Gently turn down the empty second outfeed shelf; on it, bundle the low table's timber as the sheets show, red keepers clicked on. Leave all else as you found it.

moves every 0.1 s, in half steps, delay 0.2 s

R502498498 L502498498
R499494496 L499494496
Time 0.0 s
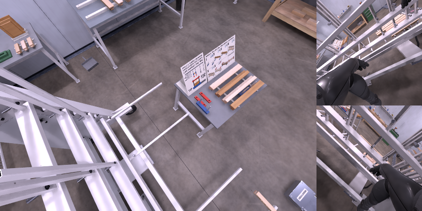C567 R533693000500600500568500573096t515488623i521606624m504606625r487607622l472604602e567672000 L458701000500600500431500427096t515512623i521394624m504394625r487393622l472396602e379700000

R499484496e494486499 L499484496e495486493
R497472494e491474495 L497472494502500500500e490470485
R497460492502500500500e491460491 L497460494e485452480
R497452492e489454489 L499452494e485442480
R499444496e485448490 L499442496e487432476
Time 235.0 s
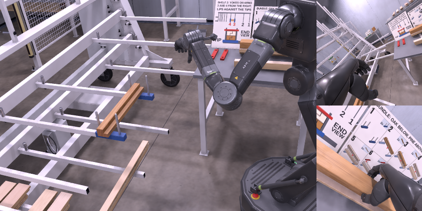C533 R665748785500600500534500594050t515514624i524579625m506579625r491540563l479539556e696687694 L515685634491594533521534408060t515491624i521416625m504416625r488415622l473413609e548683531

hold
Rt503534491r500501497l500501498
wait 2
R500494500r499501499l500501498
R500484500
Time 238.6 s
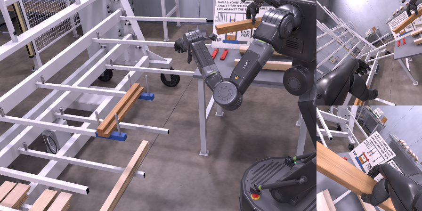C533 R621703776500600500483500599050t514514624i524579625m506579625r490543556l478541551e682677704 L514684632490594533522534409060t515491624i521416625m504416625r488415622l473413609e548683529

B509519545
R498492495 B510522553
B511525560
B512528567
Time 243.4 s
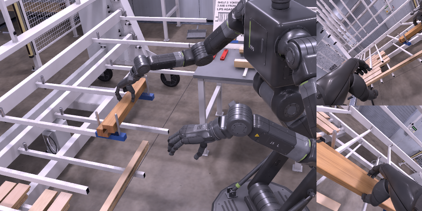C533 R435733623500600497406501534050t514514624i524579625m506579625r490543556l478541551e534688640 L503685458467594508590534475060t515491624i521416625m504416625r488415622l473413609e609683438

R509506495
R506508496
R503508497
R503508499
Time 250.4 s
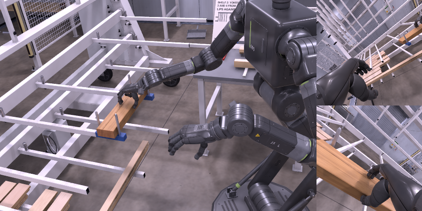C533 R435740622473596509410471533062t515508624i524585625m506585625r490540566l479539560e544695640 L503685458467594508590534475060t515491624i521416625m504416625r488415622l473413609e609683438

hold
hold
hold
hold
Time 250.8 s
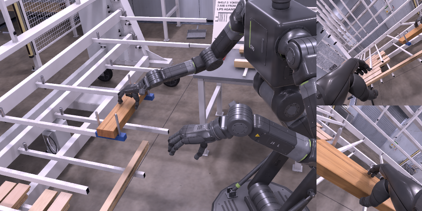C533 R436740622473596509410471533073t515503624i524591625m506590625r490540566l479539560e545695640 L503685458467594508590534475060t515491624i521416625m504416625r488415622l473413609e609683438

hold
R499498502
R498500504
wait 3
R501486503
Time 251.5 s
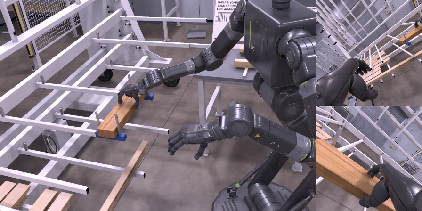C533 R436740622473596509410471533073t515503624i524591625m506590625r490540566l479539560e545695640 L503685458467594508590534475060t515491624i521416625m504416625r488415622l473413609e609683438

R500472504
R498444504
R498418499
R501396498
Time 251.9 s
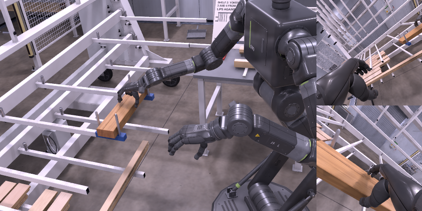C533 R436735623473596509410471533073t515503624i524591625m506590625r490540566l479539560e544694641 L503685458467594508590534475060t515491624i521416625m504416625r488415622l473413609e609683438

R502394496500498500500e481474527
R500414491499484497500e483470532
R499442488500470496500t500503500i500496500m500497500
R500474485499458493500t500509500i500490500m500492500
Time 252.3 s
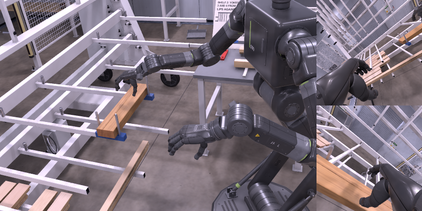C533 R436718622472596509410471532073t515503624i524591625m506590625r490540566l479539560e542691645 L503685458467594508590534475060t515491624i521416625m504416625r488415622l473413609e609683438

R504490482498450495500t500512500i500488500m500488500
R508498482498448495500t500510500i500494500m500495500
R516500485501446494500t500504500i500496500m500495500
R521500488501448494500t500503500
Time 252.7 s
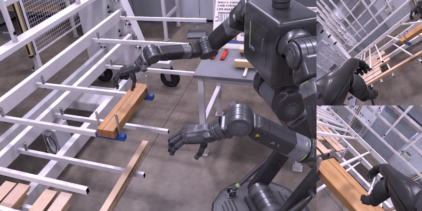C533 R437713618475597500403475501051t515514624i524579625m506580625r490540566l479539560e541684654 L503685458467594508590534475060t515491624i521416625m504416625r488415622l473413609e609683438

R528502491501446494500t500505499i499496500m500495499r500500499l500500499
R536504493501446494500t500501500i500499500m500499500r499500500l501500500
R541504497501446494500r499500500
R548506500501446494500r500500501l500500501
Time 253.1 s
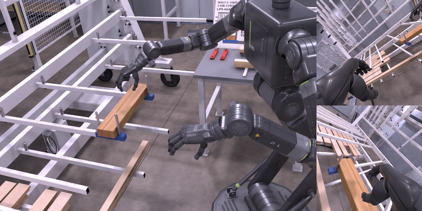C533 R442713615481598494408480466044t515518624i524576625m506576625r490540566l479539559e542676663 L503685458467594508590534475060t515491624i521416625m504416625r488415622l473413609e609683438

R550506506503448495500
R555510510503448495500
R557512515503448493500
R561514521505446494500
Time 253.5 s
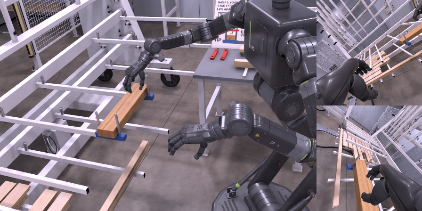C533 R450714615486599490422483439046t515516624i524577625m506577625r490540567l478539560e544671668 L503685458467594508590534475060t515491624i521416625m504416625r488415622l473413609e609683438

R563514527504446495500r500500499
R566514533504446495500
R568516538506446496500
R570518544506446496500
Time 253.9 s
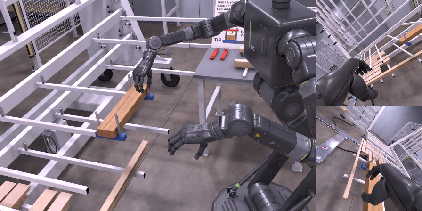C533 R464717620494599490452488413046t515516624i524577625m506577625r490540566l478539560e548667673 L503685458467594508590534475060t515491624i521416625m504416625r488415622l473413609e609683438

R572522549506446496500
R572524553506448496500
R569524556507448499500
R565528563507448499500
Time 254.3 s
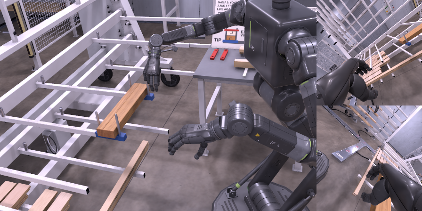C533 R478721629499600492486492401046t515516624i524577625m506577625r490540566l478539560e552665676 L503685459467594508590534475060t515491624i521416625m504416625r488415622l473413609e609683438

R566532568507446499500
R564538571509448500500
R561542572509448500500
R552540564506456501500
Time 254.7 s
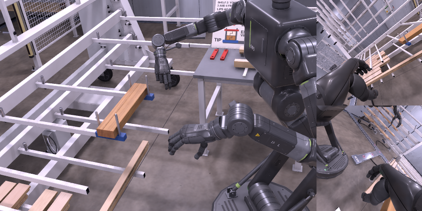C533 R489726640500600496516496401046t515516624i524577625m506577625r490540566l478539560e554663678 L503684459467594508590534475060t515491624i521416625m504416625r488415622l473413609e609683438

R538534551504468500500
R521522530503482499500
R509510513503490499500
hold
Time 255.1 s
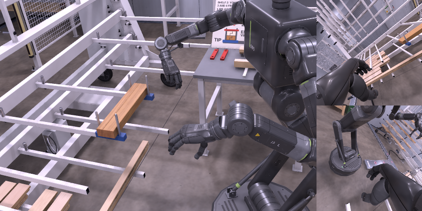C533 R499734652500600500542500409046t515516624i524577625m506577625r490540566l478539560e556662680 L503684459467594508590534475060t515491624i521416625m504416625r488415622l473413609e609683438

hold
hold
hold
hold
R499498497
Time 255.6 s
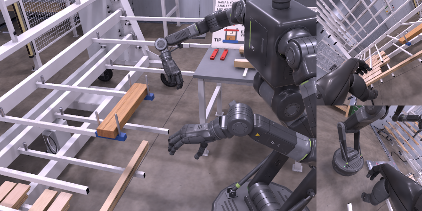C533 R499735653500600500545500410046t515516624i524577625m506577625r490540566l478539560e556662679 L503684459467594508590534475060t515491624i521416625m504416625r488415622l473413609e609683438

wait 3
B499499497
B496495490
B492489478
B488484467
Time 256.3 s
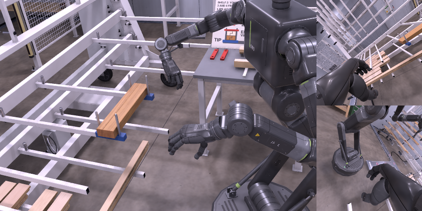C533 R500735654500600500544500410046t515516624i524577625m506577625r490540566l478539560e558662681 L503685459467594508590534474060t515491624i521416625m504416625r488415622l473413609e608683439

B484479456
B480474445
B476470437
B473467430
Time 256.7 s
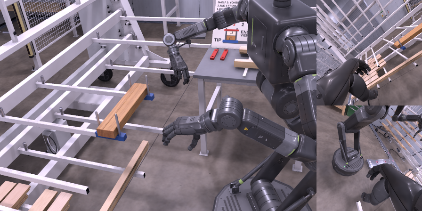C533 R512735668500600501536500407046t515516624i524577625m506577625r490540566l478539560e571662689 L498685474468594511588534466060t515491624i521416625m504416625r488415622l473413609e602683444

B471465425
B470463421
B469462419
B469462418
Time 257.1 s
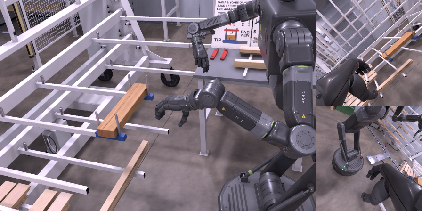C533 R545735698500600500517500401046t515516624i524577625m506577625r490540566l478539560e607662706 L493685510470594517579534450060t515491624i521416625m504416625r488415622l473413609e589683460

B469463421
B470464423
R500496496 B472467428
B476470436
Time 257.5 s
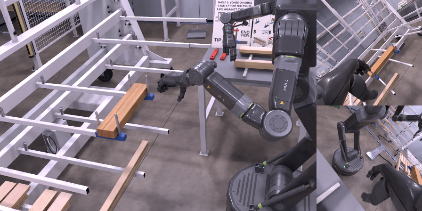C533 R596735725500600500490500400046t515516624i524577625m506577625r490540566l478539560e664662718 L497685558476594524563534431060t515491624i521416625m504416625r488415622l473413609e575683487

B479474445
B483478453
B487483463
B491488475
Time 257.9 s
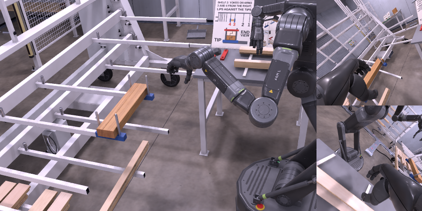C533 R635735736500600500473500404046t515516624i524577625m506577625r490540566l478539560e698662717 L508684589480594528550534420060t515491624i521416625m504416625r488415622l473413609e571683504

B495493487
hold
hold
hold
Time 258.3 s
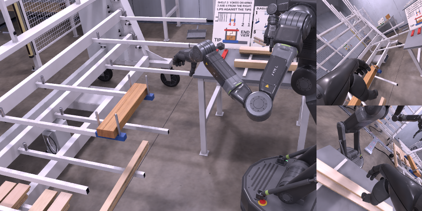C533 R649735738500600500467500406046t515516624i524577625m506577625r490540566l478539560e708662715 L513684599482594529545534417060t515491624i521416625m504416625r488415622l473413609e571683509

hold
hold
hold
hold
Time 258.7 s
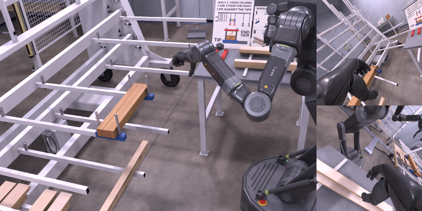C533 R648735738500600500467500406046t515516624i524577625m506577625r490540566l478539560e707662715 L512685599483594529545534417060t515491624i521416625m504416625r488415622l473413609e571683509

hold
R498502499
R491524500
R484544501
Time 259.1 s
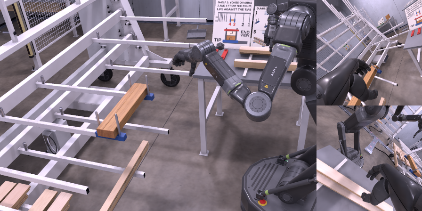C533 R648735738500600500467500406046t515516624i524577625m506577625r490540566l478539560e707662715 L512684599482594529545534417060t515491624i521416625m504416625r488415622l473413609e571683509

R484540501
R491520500
R497504501
hold
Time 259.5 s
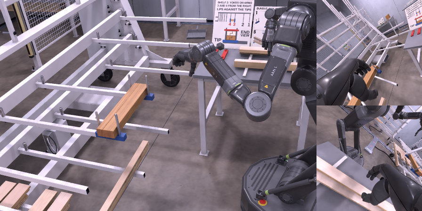C533 R646742738500600500467500406046t515516624i524577625m506577625r490540566l478539560e703667715 L512684599482594529545534417060t515491624i521416625m504416625r488415622l473413609e571683509

hold
hold
R503528499
R503558499500502500500
R502570496
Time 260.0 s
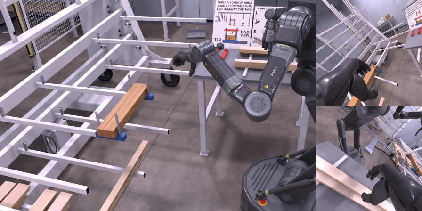C533 R646742738500600500467500406046t515516624i524577625m506577625r490540566l478539560e703668715 L512684599482594529545534417060t515491624i521416625m504416625r488415622l473413609e571683509

R498556499
R498546499
R500540500
R501526498
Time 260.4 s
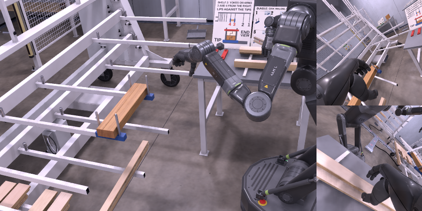C533 R646754738500600500466500406046t515516624i524577625m506577625r490540566l478539560e698673713 L512684599482594529545534417060t515491624i521416625m504416625r488415622l473413609e571683509

R500514500t500503500i500498500m500497500
Rt500505500i500495500m500495500
Rt500505500m500495500
Rt500505500i500495500m500495500
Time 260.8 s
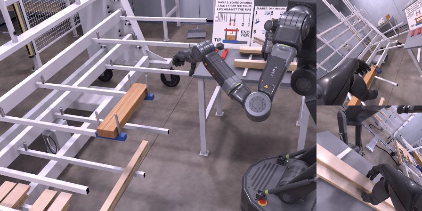C533 R646760738500600500466500406042t515518625i524575625m506575625r490540566l478539560e695677711 L512684599482594529545534417060t515491624i521416625m504416625r488415622l473413609e571683509

Rt500504500i500496500m500495500
Rt500504500i500496500m500495500
Rt500505500i500495500m500499500
Rt500506499i499498500m500497499l500500499
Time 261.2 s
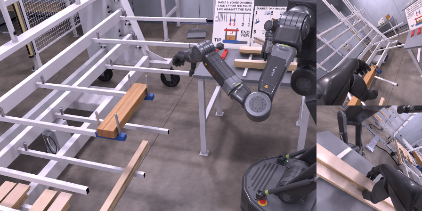C533 R646759738500600500466500406032t515523625i524570625m506570626r490540566l478539560e695676711 L512684599482594529545534417060t515491624i521416625m504416625r488415622l473413609e571683509

Rt501518495i499492498m500491497r500501498l500500497
Rt503529490i498486496m500485494r500500497l501500497
Rt503531488i498485495m499484493r500500497
Rt503532488i498483495m499482493r500500497l501501498
Rr500500497l501501498
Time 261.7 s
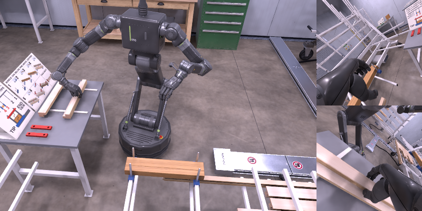C541 R343803620500600500600500494029t515526624i524569625m507569625r490540564l479539557e354720674 L515728531477594475566534567060t515491624i521416625m504416625r488415622l473413609e584726614

Rr500500497l500500498
Rr500500497l500500498
hold
Rr500501497l500501498
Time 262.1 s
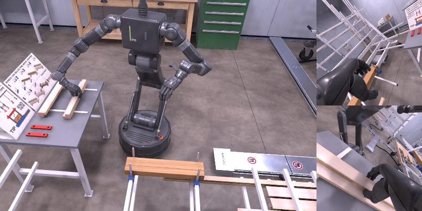C541 R343803620500600500600500495028t515526624i524568625m506569625r490540560l479540555e354720674 L515728531477594475566534567060t515491624i521416625m504416625r488415622l473413609e584726614

hold
hold
R501492501r500501499l500501498
R501482501
R500454500
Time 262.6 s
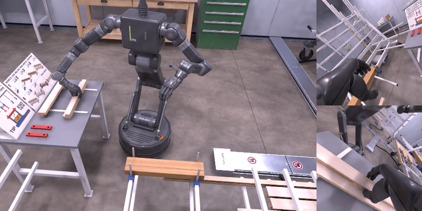C541 R343803620500600500600500495028t515526624i524568625m506569625r490541557l478541552e354720674 L515728531477594475566534567060t515491624i521416625m504416625r488415622l473413609e584726614

R500424494500502500500t504532488r499501499
R503394481500510500500
R508380467500522500500e470448527
R509382441500538500500e475454516
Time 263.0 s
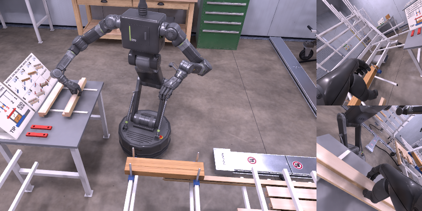C541 R343794620500600500600500494028t515525624i524568625m506568625r490542556l478542551e351715679 L514728531477594475566534567060t515491624i521416625m504416625r488415622l473413609e584726614

R508396424499548499500e483468498
R506414415499552499500
R505426416500554500500
R504440418500554500500
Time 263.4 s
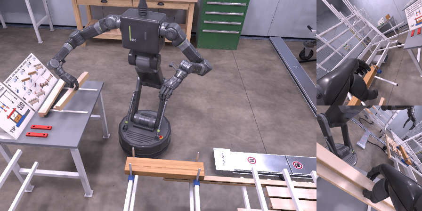C541 R344775610500600500596500473028t516525624i524568625m506568625r490542556l478542551e348708681 L515728531477594475566534567060t515491624i521416625m504416625r488415622l473413609e584727614

R498446421499554499500
R497454425499552499500
R493456427500554500500
R490462430499554501500
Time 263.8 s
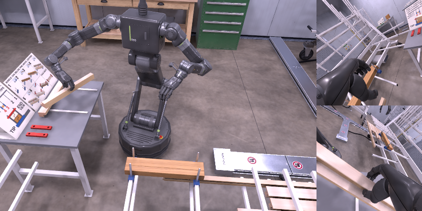C541 R344763594500600500581500441028t516525624i524568625m506568625r490542556l478542551e347708677 L514728531477594475566534567060t515491624i521416625m504416625r488415622l473413609e584726614

R485466433499554501500
R482470436499554501500
R478472440500552500500
R477474445500552500500
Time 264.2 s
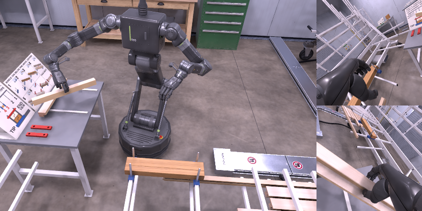C541 R342756580500600500554500416028t516525624i524568625m506568625r490542556l478542551e347708673 L514728531477594475566534567060t515491624i521416625m504416625r488415622l473413609e584726614

R476476449499554501500
R477480453499554501500
R478482456499554501500
R477484463500552500500
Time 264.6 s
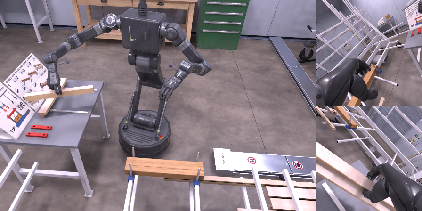C541 R336752568501600500517500401028t516525624i524568625m506568625r490542556l478542551e348708665 L514728531477594475566534567060t515491624i521416625m504416625r488415622l473413609e584726614

R477486466500552500500
R477486472500554500500
R479486476499554501500
R479488481500554503500
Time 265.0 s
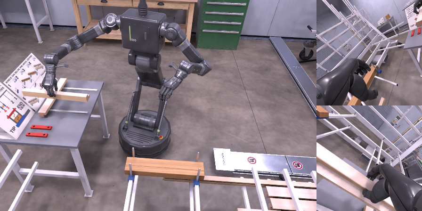C541 R332750561501600500486500401028t516525624i524568625m506568625r490542556l478542551e349709661 L514728531477594475566534567060t515491624i521416625m504416625r488415622l473413609e584726614

R482490484501552501500
R485490490500552500500
R487492494500552500500e508502473
R489492498500544500500t502532488m499484494r500501500
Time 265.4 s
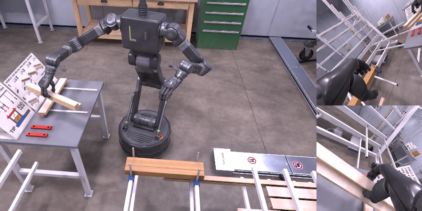C541 R327749556500600500448500415028t516525624i524568625m506568625r490542556l478542551e352711654 L514728531477594475566534567060t515491624i521416625m504416625r488415622l473413609e584726614

R493494499500534500500
R496494499500520500500
hold
hold
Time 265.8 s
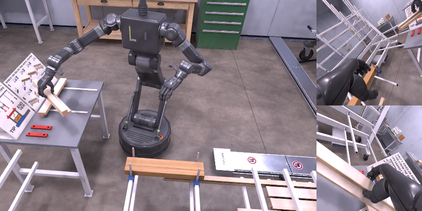C541 R325748555501600500428500431028t516525624i524568625m506568625r490543556l478542551e352711651 L515728531477594475566534567060t515491624i521416625m504416625r488415622l473413609e584727614

hold
hold
hold
R502492504
